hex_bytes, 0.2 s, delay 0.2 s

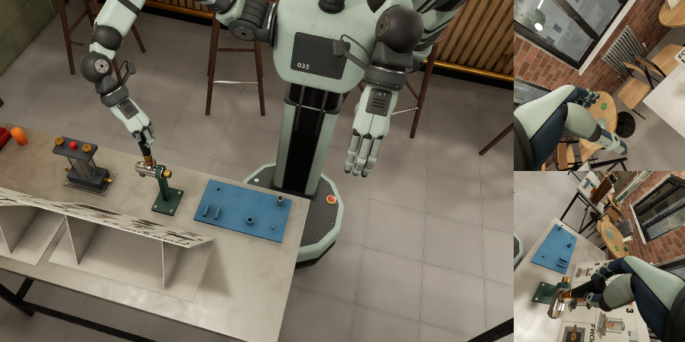R -248 834 671, 0 100 0, 76 0 -65, 22, tips 13 21 104, 20 55 105, 6 57 106, -8 34 50. L 198 574 454, 0 100 0, 27 0 96, 81, tips 13 10 103, 18 -89 104, 3 -89 105, -11 -90 102. Base. Camera 1126, 4 82 57, 100 -4 0

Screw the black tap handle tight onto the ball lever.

8038078048207FDD3EE968008008008008008007FA7F27F280080D7EB800800800800800800000800800800800800800800800800800800800804802802
